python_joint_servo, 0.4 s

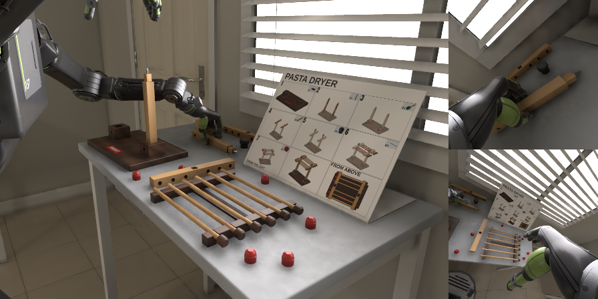R joints 124 29 -62 127 104 -113 100, 287 -72 415, 0 0 -100, 100 0 0, 96, tips 15 -12 123, 21 106 124, 4 106 125, -13 107 122, -28 104 102. L joints 35 51 -43 96 22 -65 59, 560 353 18, 12 5 -99, -93 -34 -13, 22, tips 15 -27 125, 24 -65 125, 6 -64 126, -10 -40 66, -21 -39 59. Torso joints 470. Base. Camera 274 -829 401, 25 91 -33, 96 -27 0
right.servo_j([2.162, 0.501, -1.086, 2.214, 1.820, -1.964, 1.750])
right.gripper.move(0.096)
right.move_thumb(0.015, -0.012, 0.123)
right.move_index(0.021, 0.106, 0.124)
right.move_middle(0.004, 0.106, 0.125)
right.move_ring(-0.013, 0.107, 0.122)
right.move_little(-0.028, 0.104, 0.102)
left.servo_j([0.603, 0.889, -0.758, 1.674, 0.383, -1.133, 1.022])
left.gripper.move(0.022)
left.move_thumb(0.015, -0.027, 0.125)
left.move_index(0.024, -0.065, 0.125)
left.move_middle(0.006, -0.064, 0.126)
left.move_ring(-0.010, -0.040, 0.066)
left.move_little(-0.021, -0.039, 0.059)
torso.move(0.470)
base.move(0.000, 0.000, 0.000)

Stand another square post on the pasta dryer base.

left.servo_j([0.605, 0.898, -0.753, 1.690, 0.391, -1.144, 1.021])
left.gripper.move(0.004)
left.move_thumb(0.017, -0.051, 0.116)
left.move_index(0.022, -0.055, 0.122)
left.move_middle(0.005, -0.053, 0.121)
left.move_ring(-0.010, -0.040, 0.062)
left.move_little(-0.020, -0.040, 0.055)
